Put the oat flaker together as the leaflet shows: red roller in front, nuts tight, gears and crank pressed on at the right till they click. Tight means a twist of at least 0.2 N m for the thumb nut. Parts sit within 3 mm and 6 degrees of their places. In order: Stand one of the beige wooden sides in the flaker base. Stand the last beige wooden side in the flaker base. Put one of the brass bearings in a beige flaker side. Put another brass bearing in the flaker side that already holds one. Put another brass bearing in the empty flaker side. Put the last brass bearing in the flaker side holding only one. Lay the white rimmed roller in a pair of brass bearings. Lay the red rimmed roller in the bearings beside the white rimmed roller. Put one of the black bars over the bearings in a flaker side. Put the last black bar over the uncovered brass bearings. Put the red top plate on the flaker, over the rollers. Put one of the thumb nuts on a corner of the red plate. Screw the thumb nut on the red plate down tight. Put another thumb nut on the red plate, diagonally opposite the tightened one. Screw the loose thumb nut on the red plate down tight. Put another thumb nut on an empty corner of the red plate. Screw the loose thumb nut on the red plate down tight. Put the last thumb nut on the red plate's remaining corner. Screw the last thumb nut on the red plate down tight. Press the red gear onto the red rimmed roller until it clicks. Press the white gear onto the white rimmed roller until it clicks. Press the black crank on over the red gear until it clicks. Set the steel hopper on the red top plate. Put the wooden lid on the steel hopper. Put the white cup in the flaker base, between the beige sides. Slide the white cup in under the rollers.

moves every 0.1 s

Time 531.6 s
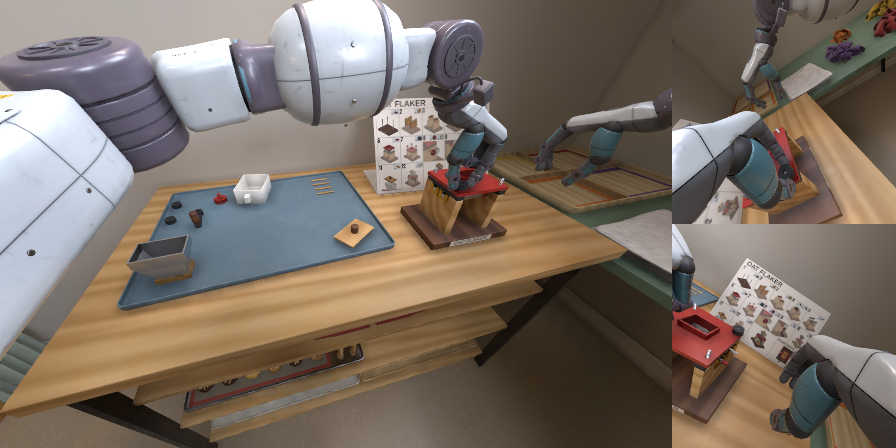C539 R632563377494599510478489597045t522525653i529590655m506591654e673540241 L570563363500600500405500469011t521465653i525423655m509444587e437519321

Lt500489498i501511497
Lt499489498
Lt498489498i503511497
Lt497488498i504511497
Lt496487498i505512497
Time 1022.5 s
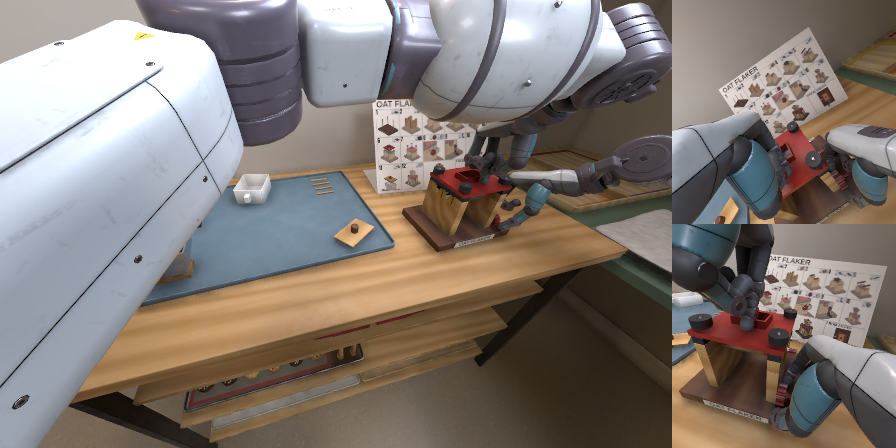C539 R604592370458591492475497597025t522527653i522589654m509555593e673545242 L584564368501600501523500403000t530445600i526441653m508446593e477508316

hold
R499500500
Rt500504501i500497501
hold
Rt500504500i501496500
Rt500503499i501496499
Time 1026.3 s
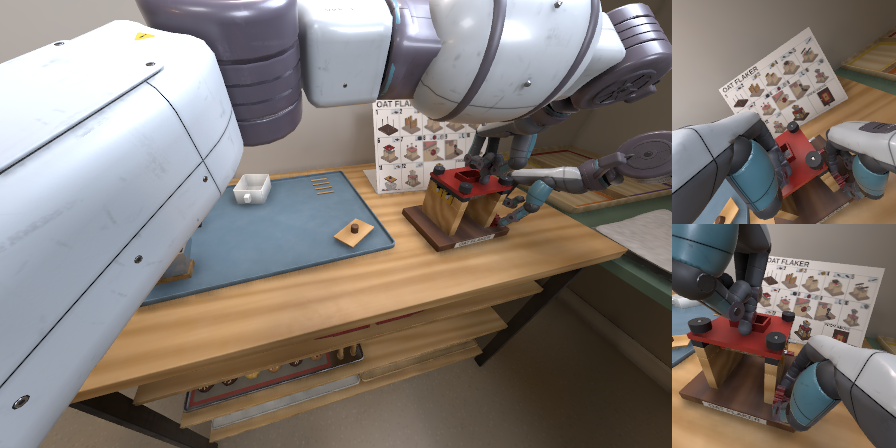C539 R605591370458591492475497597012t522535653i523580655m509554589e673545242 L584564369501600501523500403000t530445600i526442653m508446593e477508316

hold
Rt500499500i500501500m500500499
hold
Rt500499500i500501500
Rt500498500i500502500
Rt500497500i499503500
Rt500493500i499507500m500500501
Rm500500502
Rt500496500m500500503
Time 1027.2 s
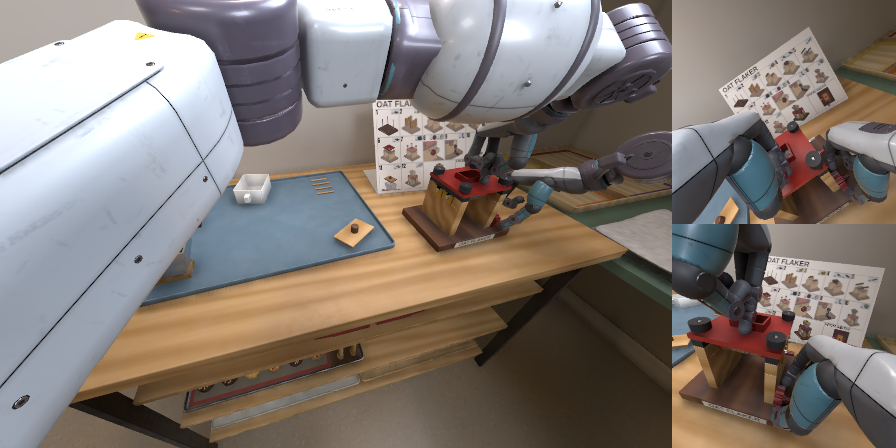C539 R605591370458591492475497597023t521528653i522588655m509554590e673545242 L584564368501600501523500403000t530445600i526442653m508446593e477508316

hold
Rm499500502
hold
R500501500
R499503500
R499504500
R498503500
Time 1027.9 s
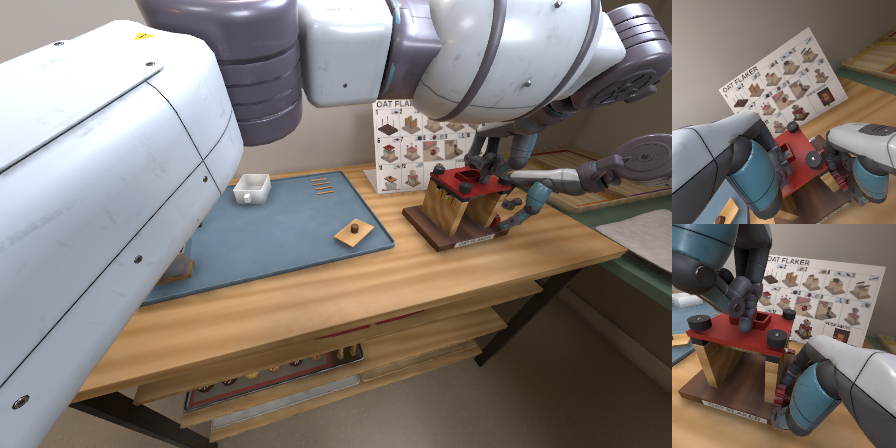C539 R605592370458591492475497597024t521527653i522588655m508554593e673545242 L584564368501600501523500403000t530445600i526442653m508446593e477508316

R499502500
R499502500
R499502500
R499502500
R499502500
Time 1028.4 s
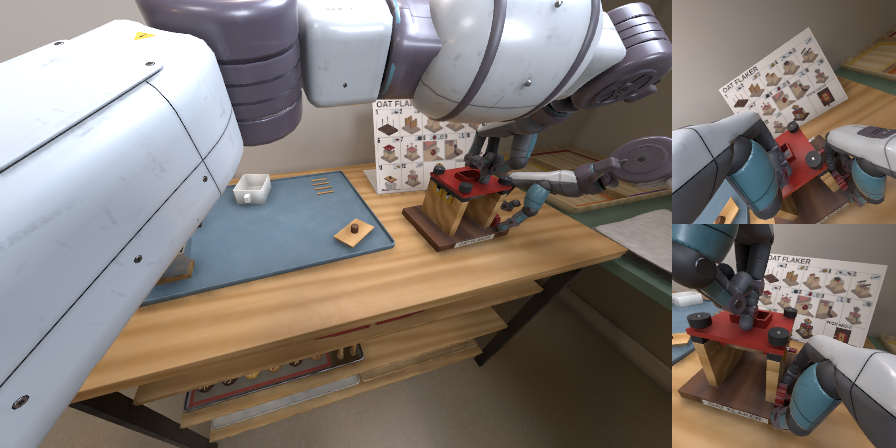C539 R604593370458591492475497597024t521527653i522588655m508554593e673546242 L584564368501600501523500403000t530445600i526442653m508446593e477508316

R499503500
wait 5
Rt500501500i500499500
hold
R501500500t500502500i500498500
Rt500505499i500496499m500500498
Rt500504499m501500496
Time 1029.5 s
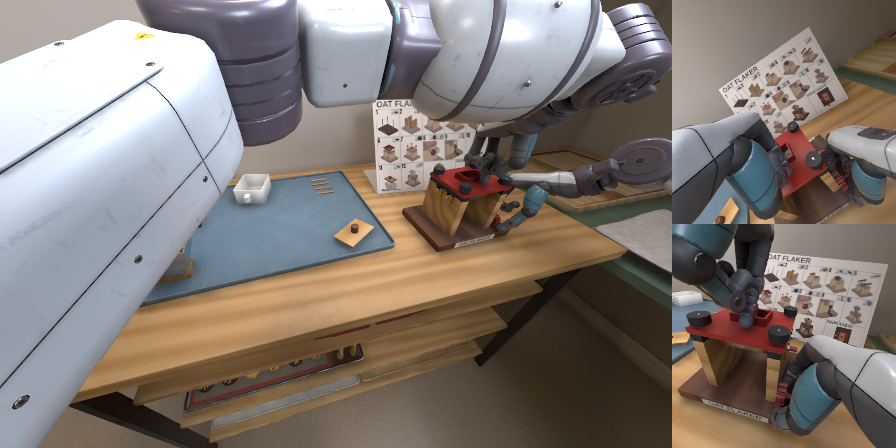C539 R604594370458591492475497597022t521528653i522586655m508554592e672546242 L584564369501600501523500403000t530445600i526442653m508446593e477508316

R500499500
R500499500m500500496
R500500500t500504499i500499500m500500496
Rm500500496
Rm500500497
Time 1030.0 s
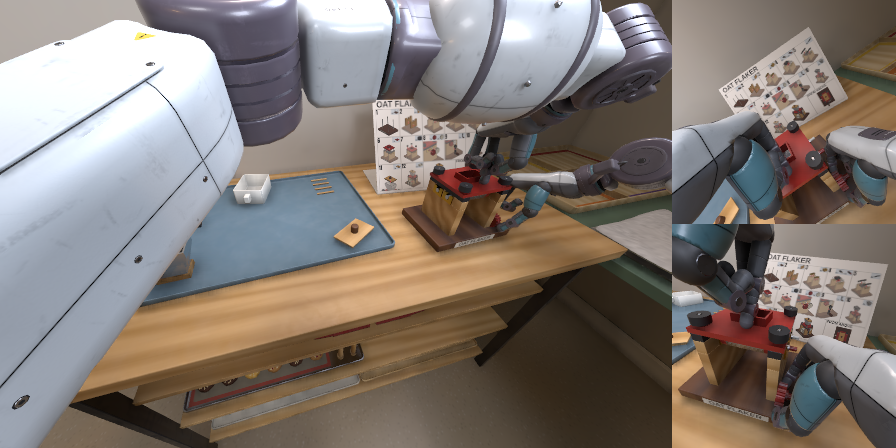C539 R604594370458591492475497597020t521529653i523584654m509554586e673545242 L584564369501600501523500403000t530445600i526442653m508446593e477508316

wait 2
Rm500500499
Rt500505500i500499500
Rm500500498
Ri500499500m500501498
Ri500499500
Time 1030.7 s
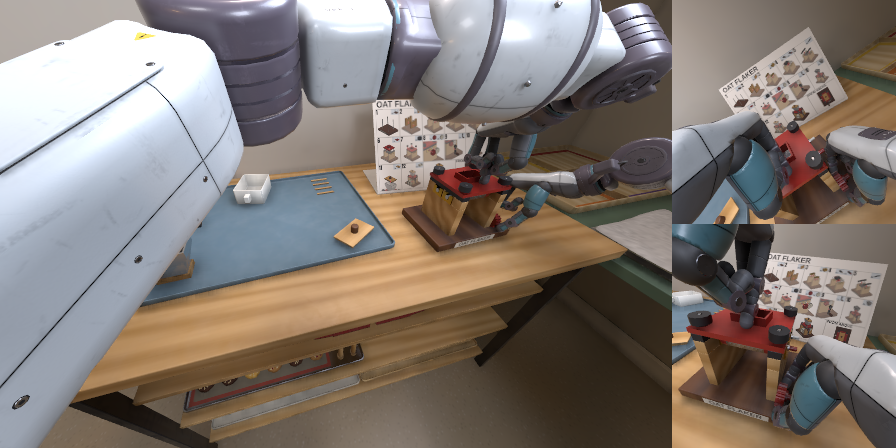C539 R604594370458591492475497597019t521529653i523583654m509555582e673546242 L584564369501600501523500403000t530445600i526442653m508446593e477508316

hold
R499500501m500500499
hold
R499499500
Rt501505499
hold
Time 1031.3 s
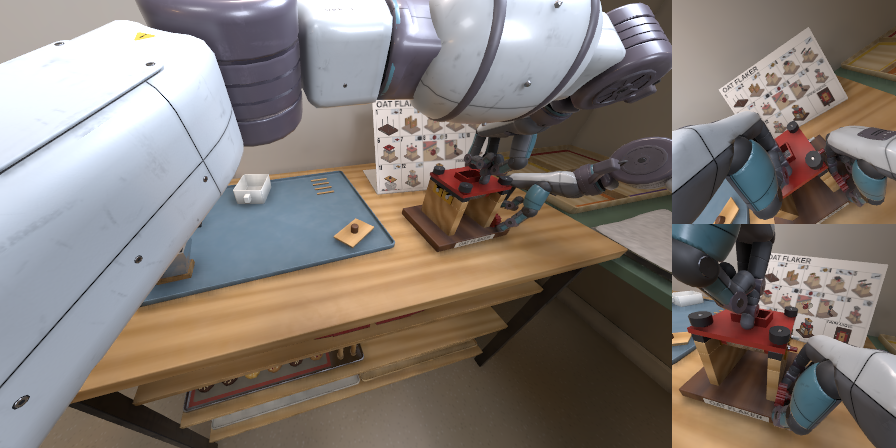C539 R604593369459591492475497597019t521529653i523582654m509555581e673545242 L584564369501600501523500403000t530445600i526442653m508446593e477508316

hold
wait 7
R500499501
R500498501
hold
hold
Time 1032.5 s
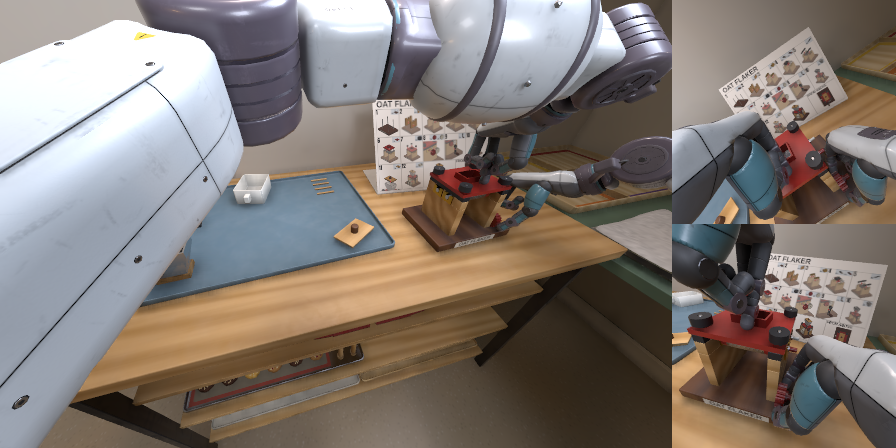C539 R604593370458591492475497597018t521530653i523582654m509555581e673545242 L584564369501600501523500403000t530445600i526442653m508446593e477508316

R499499501t500507499i500497500
R499500500t500502500i500497500m500500501
Rm500500502
Rt500503500m500499503
hold
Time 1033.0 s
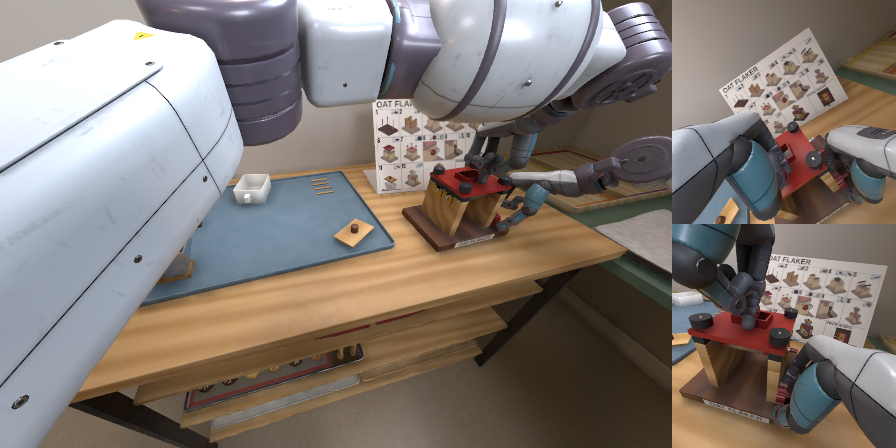C539 R604593370458591492475497597017t521531653i523584655m509555582e672546242 L584564368501600501523501403000t529446600i525438654m508446593e477508316

Rt501502500i500498500m499500511
Rt501503499i500497499
Rt501504499i500494499m500501505
Ri500492499m500503500
Rm500502499
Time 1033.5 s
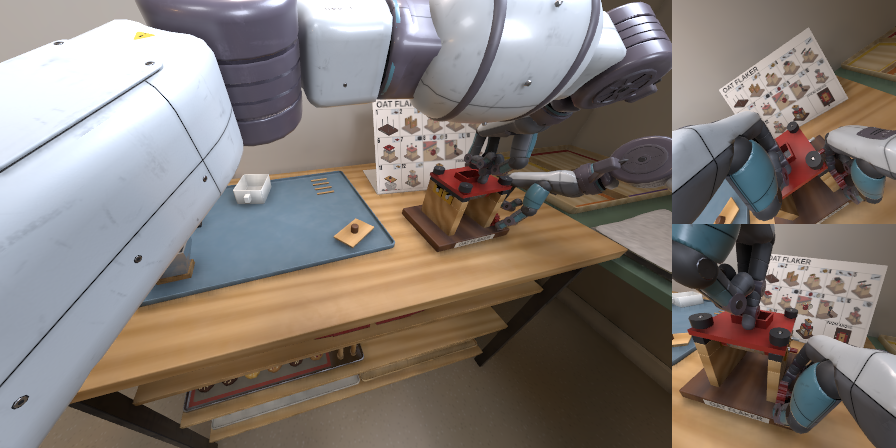C539 R604593370458591492475497597016t521534653i523587655m509553588e673545242 L584564368501600501523501403000t529446600i525438654m508446593e477508316

Rm500502499
Ri500493499m500501499
hold
hold
R501499501
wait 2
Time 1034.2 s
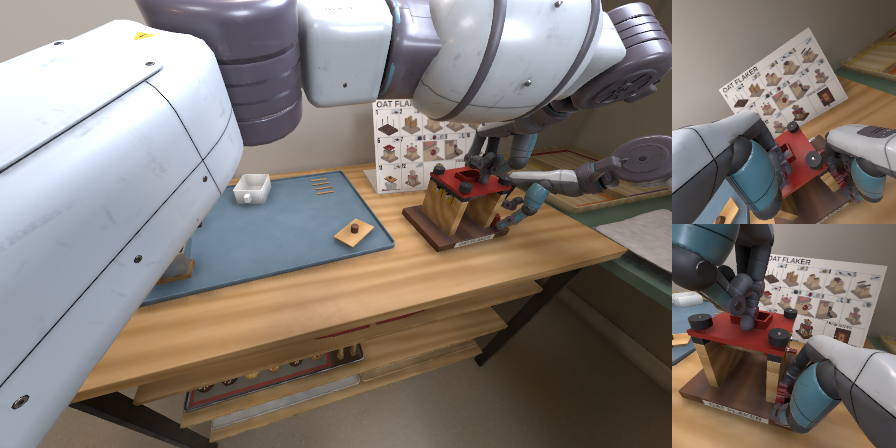C539 R604593370458591492475497597014t521534653i523582655m509554586e672546242 L584564368501600501523500403000t530446600i526441654m508446593e477508316

hold
hold
hold
R500501500
hold
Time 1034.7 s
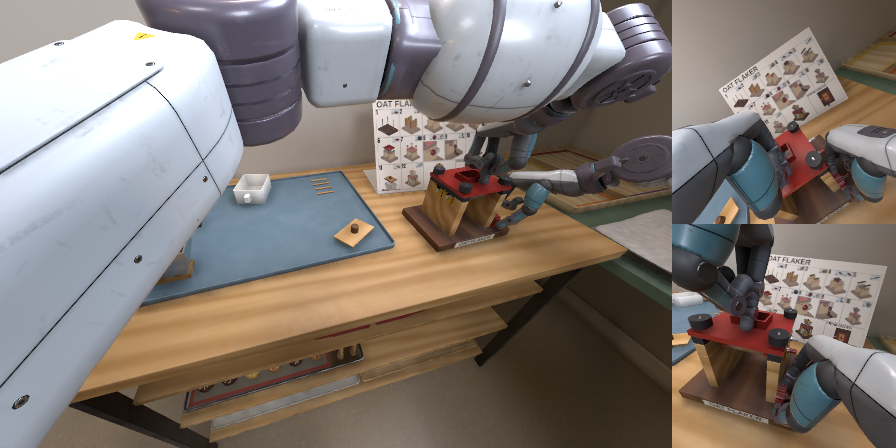C539 R604592370458591492475497597014t522534653i523582654m509554586e673545242 L584564369501600501523500403000t530446600i526441653m508446593e477508316

hold
hold
hold
hold
R500500500
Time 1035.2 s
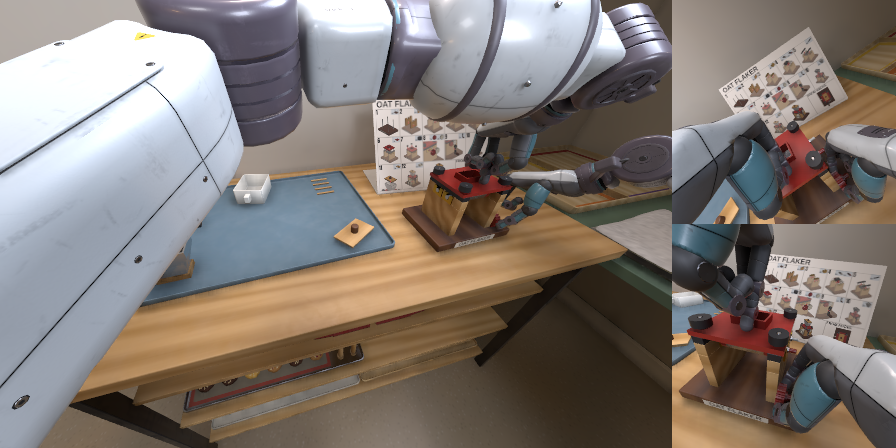C539 R604593370458591492475497597013t522534653i523582654m509554586e673545242 L584564369501600501523500403000t530446600i526441653m508446593e477508316

R500499500
R499499500m500500499
R499499500
R500499500
R500498500
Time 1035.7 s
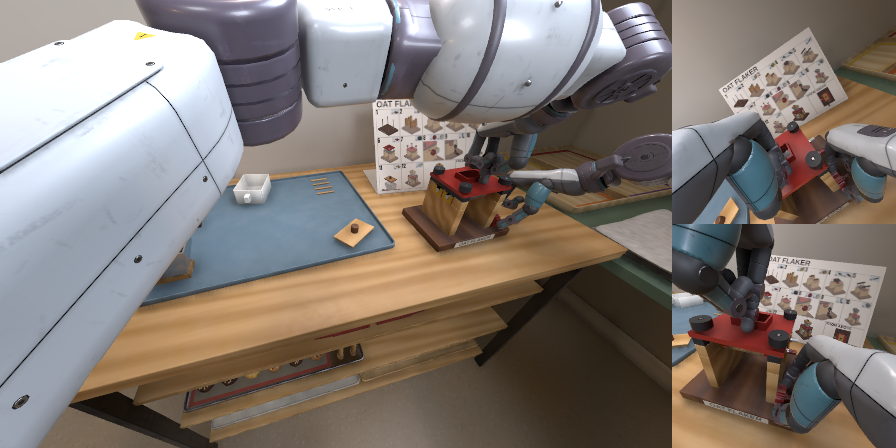C539 R604592370458591492475497597014t521534653i523582654m509554585e673545242 L584564368501600501523500403000t530445600i526441654m508446593e477508316

R500498500
R500498500i500498500
hold
hold
R500500500t500503500i500497499
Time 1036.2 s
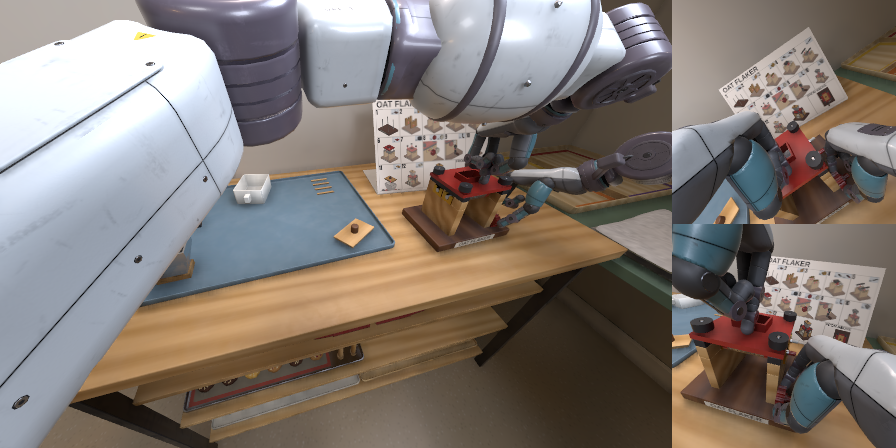C539 R604591370458591492475497597013t522534653i523581655m509554585e673545242 L584564369501600501523500403000t530445600i526441653m508446593e477508316

R500500501t500503500
hold
hold
hold
hold
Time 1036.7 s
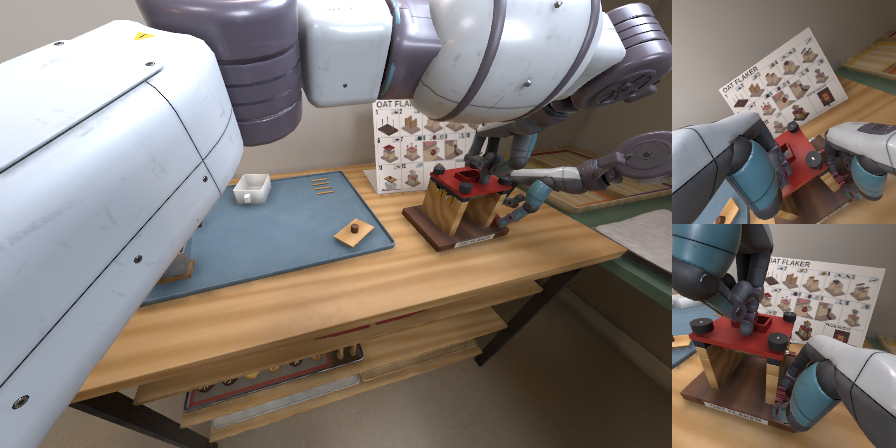C539 R604591370458591492475497597011t522536653i523580654m509554585e673545242 L584564369501600501523500403000t530445600i526442653m508446593e477508316

R500501500i500498500
Rt500501500i500499500
L500498500
Rt500499500i500501500 L500497501
R499502500t500498500 L500496500
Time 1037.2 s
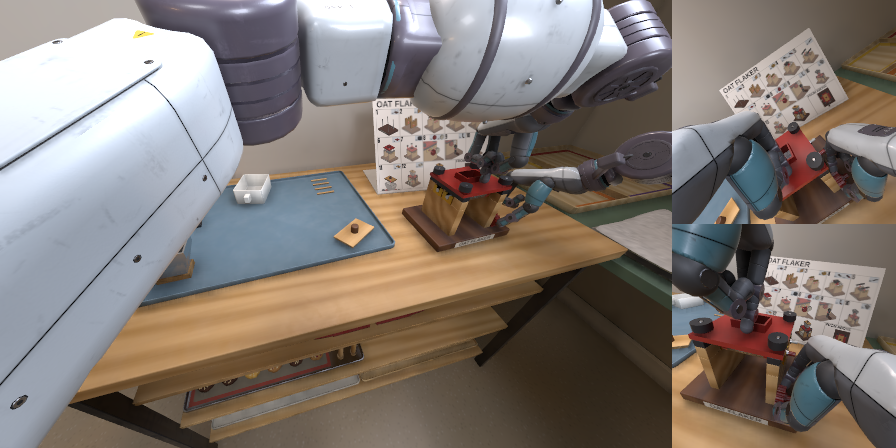C539 R604591370458591492475497597012t522535653i523581654m509554585e673545242 L584563369501600501523500403000t530445600i526442653m508446593e477508316

R499502500i500501500 L500496500
R499502500t500498500i500501500 L500495500
R500502500t500497500i500503500 L500495500
R500503500t500495500i499506500m500500503 L501496500
R500503500t500495500i499506500m500500505 L501496500
